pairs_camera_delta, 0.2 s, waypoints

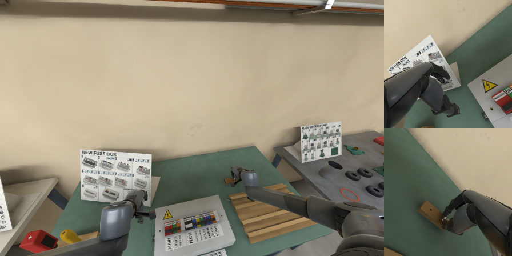R 286 326 841, 16 73 66, -18 -63 75, 2, tips 16 33 124, 25 59 125, 6 44 69, -13 40 61. L -212 345 546, 0 83 56, 22 55 -81, 70, tips 17 -4 124, 28 -90 125, 6 -90 125, -16 -90 121. Base. Head -14 34. Camera 1616, 0 -83 -56

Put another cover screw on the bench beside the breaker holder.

R: position x=+0 y=+0 z=+0 rotation rx=+0.0 ry=-0.1 rz=-0.1 grip=-2 thumb thumb_x=+1 thumb_y=+7 thumb_z=-2 index index_x=-1 index_y=-7 index_z=-2 middle middle_x=+0 middle_y=+0 middle_z=-4 ring ring_x=+0 ring_y=+1 ring_z=-4 | L: position x=+0 y=+0 z=+0 grip=+1 thumb thumb_x=+0 thumb_y=+0 thumb_z=+0 index index_x=+0 index_y=+0 index_z=+0 middle middle_x=+0 middle_y=+0 middle_z=+0 ring ring_x=+0 ring_y=+0 ring_z=+0 | base forward=+0 left=+0 turn_left=+0.0 | head pan=+0.0 tilt=-0.1
